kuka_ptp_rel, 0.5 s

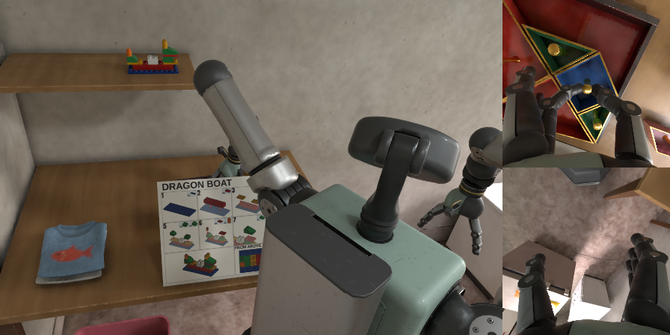R joints 121 15 -100 99 -84 30 83, 485 -26 217, 0 0 -100, 0 100 0, 126, tips 0 -75 145, 23 74 147, 0 74 147, -23 74 147. L joints 9 130 -54 117 -40 6 -85, 250 663 57, -1 23 -97, 99 -13 -4, 10, tips 0 16 144, 23 -80 145, 0 -12 146, -23 -77 145. Torso joints 600. Base. Camera -514 -231 929, 59 60 -55, 75 -66 8

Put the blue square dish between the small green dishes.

L: PTP_REL {A1 0.01, A2 0.07, A3 0.17, A4 0.01, A5 -0.13, A6 0.11, A7 0.06}
L: GRIP(13.5)
L: SET_thumb({thumb_x 0.0, thumb_y 11.4, thumb_z 3.3})
L: SET_middle({middle_x 0.0, middle_y -15.4, middle_z 6.1})
